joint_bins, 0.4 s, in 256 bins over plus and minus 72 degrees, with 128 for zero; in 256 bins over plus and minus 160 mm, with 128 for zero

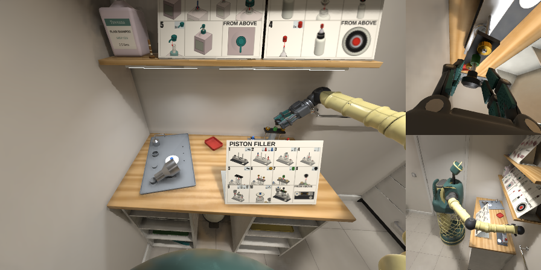R joints 104 56 71 65 145 86 90, 848 -451 206, -6 71 -70, -100 -7 1, 50. Torso joints 629. Base. Camera 137 1 641, 79 2 -61, 3 -100 0

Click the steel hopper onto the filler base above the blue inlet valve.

132 127 128 128 128 131 132 114 128 128 128 128
